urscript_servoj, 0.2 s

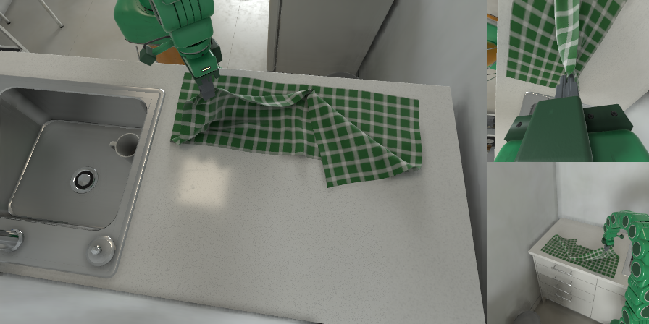R joints 57 6 3 24 -9 19 -91, 335 -501 1039, 5 -11 -99, 58 -81 12, 2. Camera 491 -854 1564, -9 34 -93, 99 13 -5
servoj([0.9912, 0.1086, 0.0589, 0.4204, -0.1496, 0.3372, -1.5847])
rq_move(248)

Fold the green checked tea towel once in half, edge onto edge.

servoj([1.0141, 0.0810, 0.0223, 0.4584, -0.0993, 0.3103, -1.4381])
rq_move(250)
